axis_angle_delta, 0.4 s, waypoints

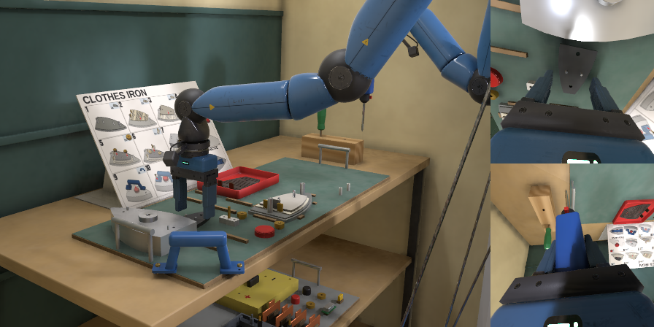R 463 -280 289, 50 8 -86, -17 99 0, 46. L 557 350 40, 0 0 -100, 100 0 0, 71. Base. Camera -165 1154 427, 57 -78 -26, -81 -59 1

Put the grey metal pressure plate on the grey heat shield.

right position: 0.0 0.0 0.1; gripper: 3.6
left position: 0.0 0.1 -1.6; rotation: 0.20 -0.98 0.08 0.1
base: 0.0 0.0 0.0
